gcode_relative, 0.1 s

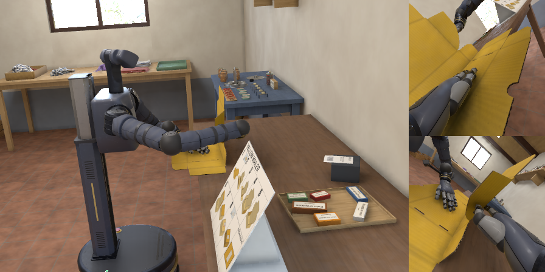R 577 -172 860, -2 38 -92, -5 92 38, 41, tips 59 93 70, 27 143 97, 4 156 100, -17 146 96, -40 123 85. L 388 27 736, 26 -22 -94, -71 62 -34, 30, tips 55 -104 74, 27 -143 97, 4 -153 102, -18 -145 98, -40 -123 85. Base. Camera 377 -2010 1517, 4 95 -31, 100 -6 -6

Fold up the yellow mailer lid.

T1 G91 G1 X-13.1 Y-0.9 Z-0.8 A-0.5 B0.0 C-0.7 S41.4
T2 G91 G1 X0.0 Y0.0 Z0.0 A0.0 B0.0 C0.0 S14.9
